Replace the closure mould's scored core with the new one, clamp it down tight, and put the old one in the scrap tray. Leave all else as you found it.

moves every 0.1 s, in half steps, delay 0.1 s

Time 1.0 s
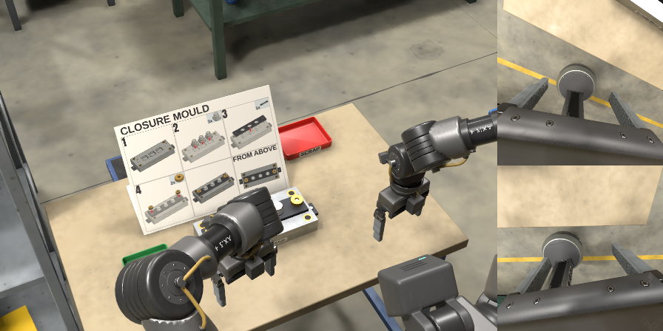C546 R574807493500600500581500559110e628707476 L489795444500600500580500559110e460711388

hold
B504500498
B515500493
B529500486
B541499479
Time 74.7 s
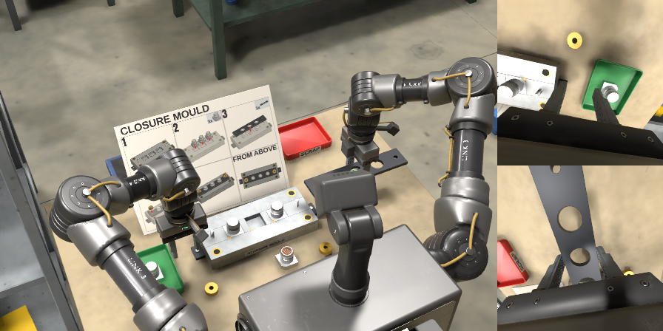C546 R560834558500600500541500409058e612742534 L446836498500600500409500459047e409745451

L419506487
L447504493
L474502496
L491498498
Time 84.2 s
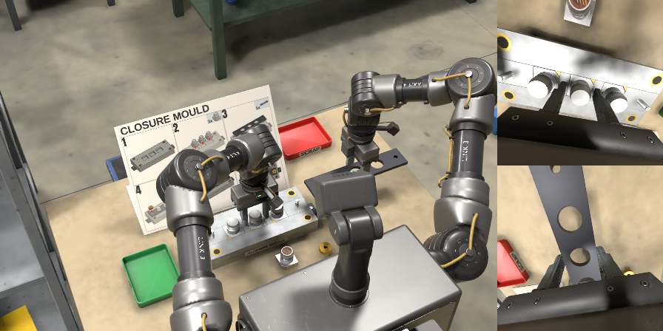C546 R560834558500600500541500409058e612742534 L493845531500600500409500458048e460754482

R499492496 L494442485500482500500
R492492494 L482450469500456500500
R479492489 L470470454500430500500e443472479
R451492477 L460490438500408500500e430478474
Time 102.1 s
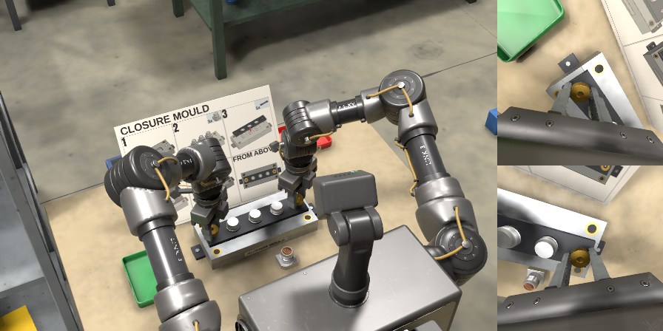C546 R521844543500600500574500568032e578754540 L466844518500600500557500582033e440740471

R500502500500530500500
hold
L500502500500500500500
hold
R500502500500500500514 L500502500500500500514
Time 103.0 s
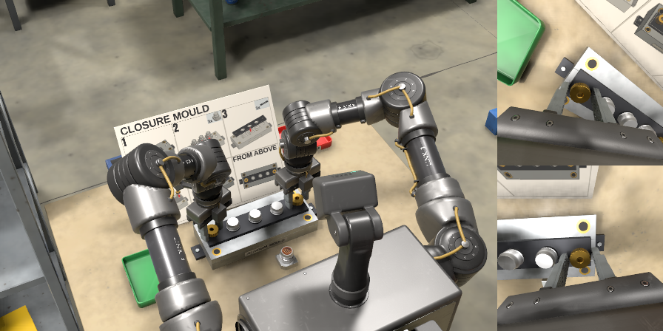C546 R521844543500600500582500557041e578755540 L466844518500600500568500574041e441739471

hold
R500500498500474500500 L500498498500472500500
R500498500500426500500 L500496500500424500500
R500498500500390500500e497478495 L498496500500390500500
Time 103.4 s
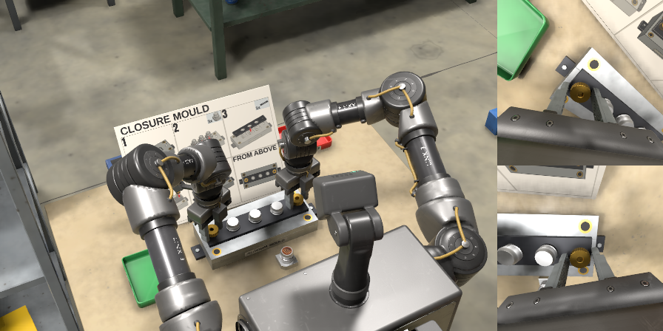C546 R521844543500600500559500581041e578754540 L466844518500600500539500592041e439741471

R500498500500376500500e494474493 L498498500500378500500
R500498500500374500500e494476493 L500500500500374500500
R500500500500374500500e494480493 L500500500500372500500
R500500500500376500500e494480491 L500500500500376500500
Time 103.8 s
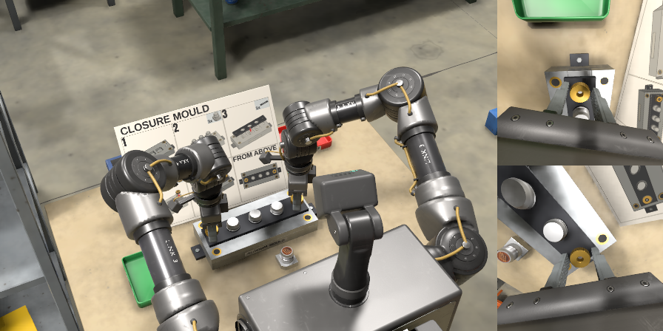C546 R521844543500600500473500596041e577749539 L466843518500600500452500588041e435746472

R500500500500374500500e494478491 L502500500500376500500
R500498500500374500500e494478491 L500500500500374500500
R500498500500376500500e492478492 L500500500500374500500
R500500500500376500500e492478492 L500500498500376500500
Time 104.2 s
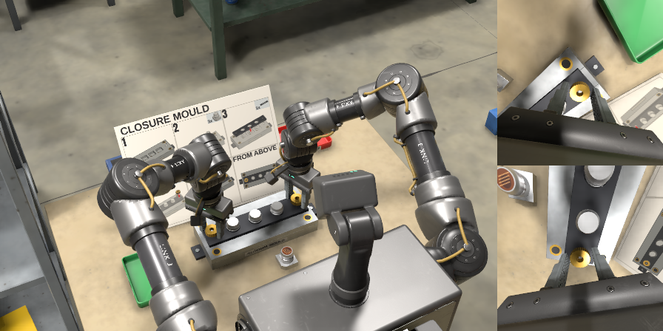C546 R521844543500600500413500549041e575745537 L466843518500600500404500528041e432752472

R500500500500374500500e494484493 L500500500500374502500e496506501
R500500498500374500500e500498498 L500500500500376502500e500502500
R502500500500374500500 L502500500500376500500e502496500
R502500500500376500500e504502501 L502500500500376500500e498502500
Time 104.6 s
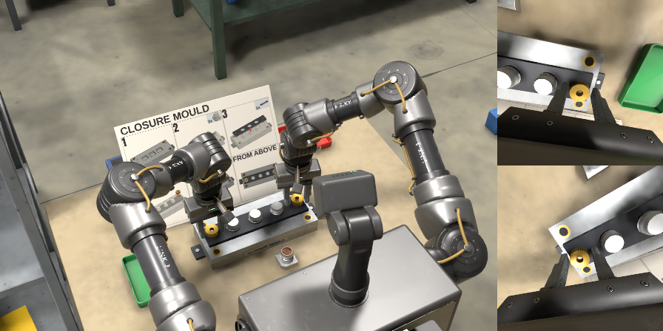C546 R521844543500600500408500462041e574743536 L466844518500600500418500443041e431753472

R500498500500376500500 L500500500500374500500e500498500
R498500500500376500500e504504501 L500500500500374500500e502498500
R500500500500376500500e502500500 L500498500500376500500e500498500
R500500498500374500500e502504501 L500500498500374500500e500500500
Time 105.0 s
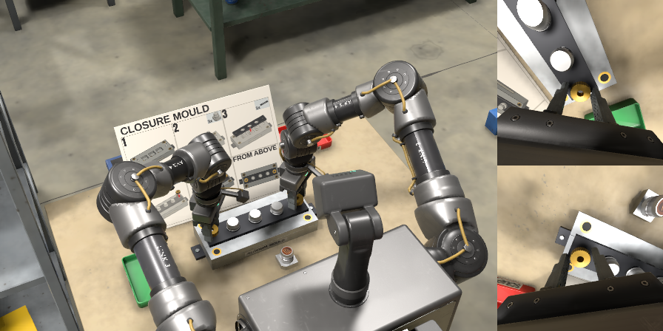C546 R521844543500600500483500401041e574743536 L466843518500600500506500400041e432753472

R500498500500374500500e502500501 L500500500500376500500e500500500
R500500500500376500500e500498500 L500500500500376500500e500500500
R500500500500376500500e502500500 L500500500500376500500e500502500
R500500500500400500460e500502500 L500500500500400500460e498506500
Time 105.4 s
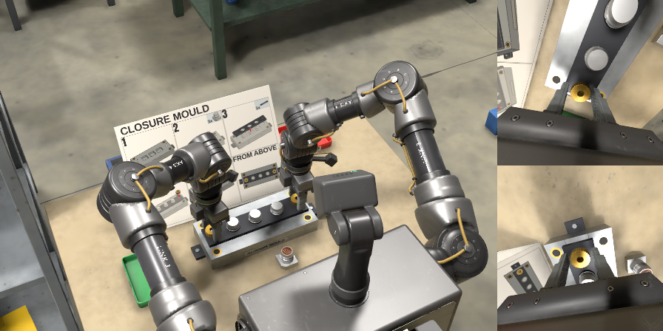C546 R520844543500600500565500424041e574743536 L466844518500600500580500440041e432753472

R500500500500448500500 L500500500500448500500
hold
L498500499
hold
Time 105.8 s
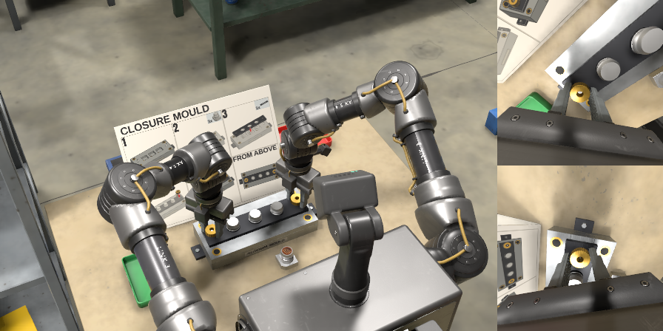C546 R521844543500600500574500433033e574743536 L466843518500600500587500451032e431754472

R500500500500500500500
R500500500500526500500 L498500499500528500500
R500500500500574500500 L498500499500574500500
R500500500500610500500 L498500499500610500500e512474497
R500500500500622500500 L498500499500624500500e514470499
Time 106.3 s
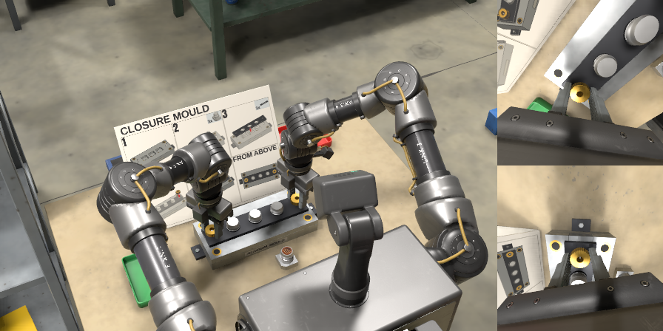C546 R521844543500600500548500412033e575746537 L466843518500600500567500425032e432751472

R500500500500626500500 L498500499500628502500e516470498
R500500500500626500500 L498500500500628502500e518472500
R500500500500626500500 L498500500500628502500e518472500
R500500500500624500500 L498500500500626500500e520472499
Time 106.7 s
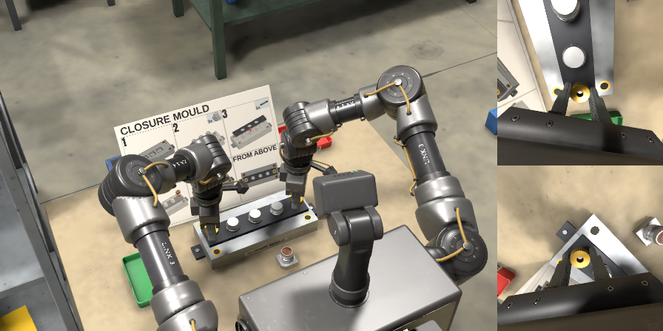C546 R521844543500600500462500408033e577750539 L466843518500600500484500401032e435746471

R500500500500626500500 L498500500500628500500e522472499
R500500500500626500500e505510503 L498500500500628502500e514484499
R500500500500626500500e502498500 L498500500500628502500e506494501
R500500500500624500500e502502501 L498502500500626500500e500500500
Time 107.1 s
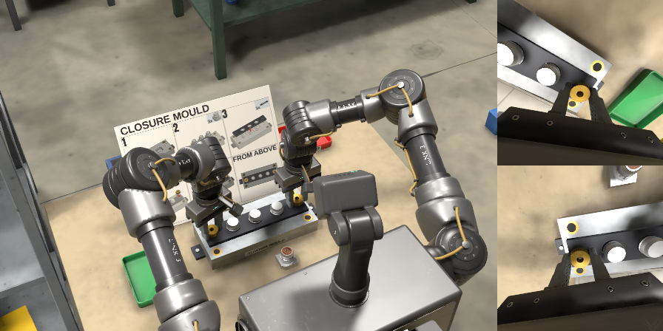C546 R521844543500600500404500472033e577753540 L466844518500600500412500452032e438742471

R500500500500626500500e500496500 L498502500500626500500e500500500
R500500500500624500500e500496500 L500500500500624500500e502496500
R500500500500626500500e502502500 L500500500500626500500e500500500
R500500500500626500500e502498500 L500500500500626500500e500502500
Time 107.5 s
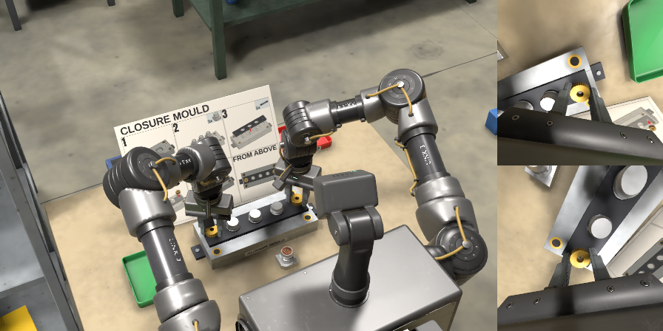C546 R521844543500600500419500558033e578753540 L466844518500600500408500539032e438742471

R500500500500626500500 L500500500500624500500e500500500
R500500500500626500500e500502500 L500500500500626500500e500500500
R500500500500626500500e500496498 L500500500500626500500e502498500
R500500500500624500500 L500500500500626500500e500500500
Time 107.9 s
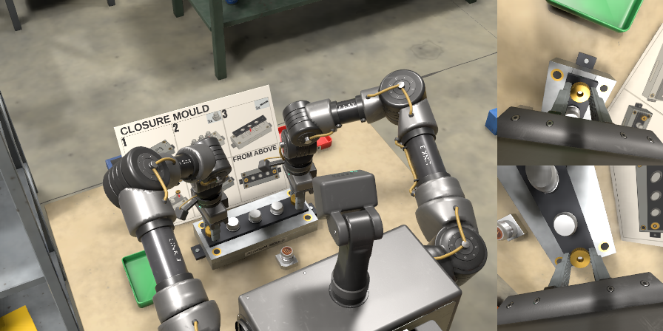C546 R520844543500600500506500600033e578753540 L466844518500600500483500599032e438742471

R500500500500626500500e500498500 L500500500500626500500e506494501
R502500500500628500500e500498500 L500500500500626500500
R502500500500600500500e500502500 L500500500500600500500
R500500500500552500500 L500500500500552500500
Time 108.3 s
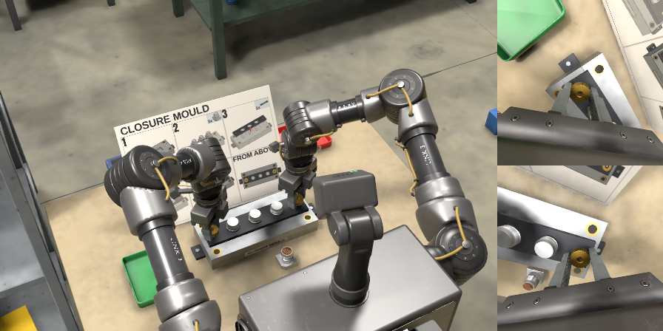C546 R520844543500600500578500562033e578753540 L466844518500600500562500578032e441739471

hold
L500500500500502500500
hold
hold
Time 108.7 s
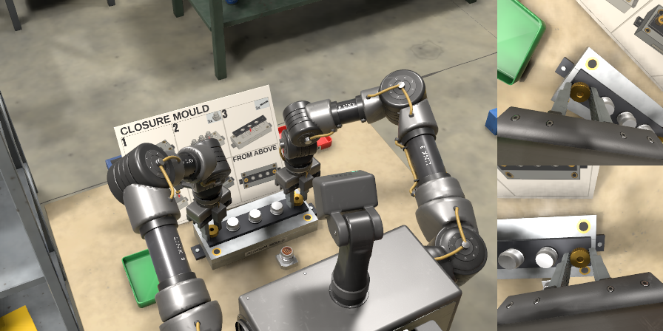C546 R520844543500600500582500557033e578753540 L466844518500600500567500574032e441739471

R500500500500500500514 L500500500500500500515
R500500500500500500508 L500500500500500500509
hold
hold
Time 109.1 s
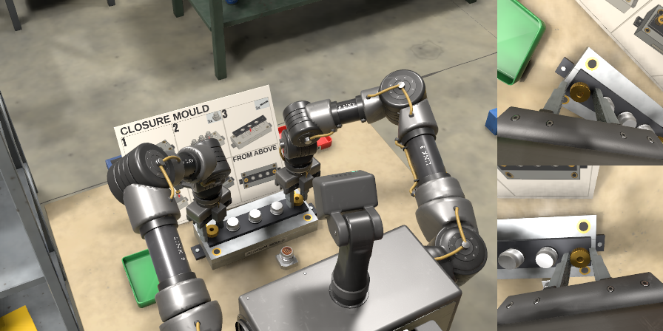C546 R520844543500600500582500557041e578753540 L466844518500600500567500574041e441739471

R502500500500492500500 L500500500500492500500
R502500500500450500500 L500500500500450500500
R500498500500404500500 L500500500500404500500
R498498499500380500500e492476492 L500500500500380500500
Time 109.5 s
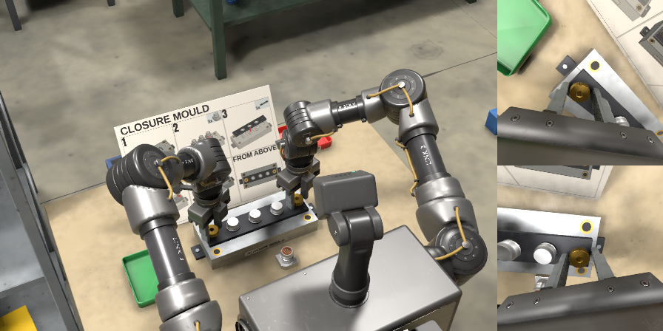C546 R521844543500600500558500582041e578752539 L466844518500600500539500592041e439741471

R500500498500376500500e489474490 L498500499500376500500
R500500498500376500500e492476492 L498500499500376500500
R500498500500376500500e492480492 L500500500500376500500
R500498500500374500500e492478492 L502500500500374500500
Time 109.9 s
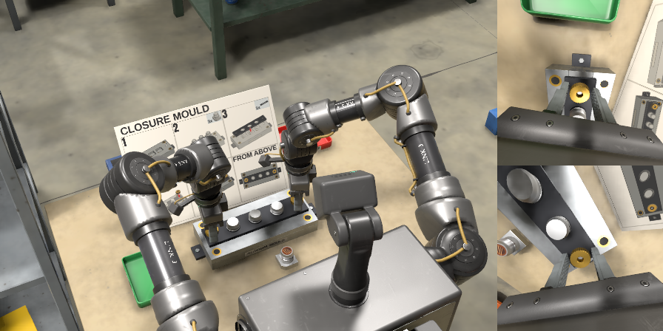C546 R520844543500600500473500596041e576747538 L466844518500600500452500588041e435747471

R502500500500374500500e492478492 L502500500500374500500
R500500500502376500500e492478492 L500500500500374500500
R500500500502376500500e497494497 L500500500500376500500
R500500498500376500500e500498498 L500500500500376500500e494516501
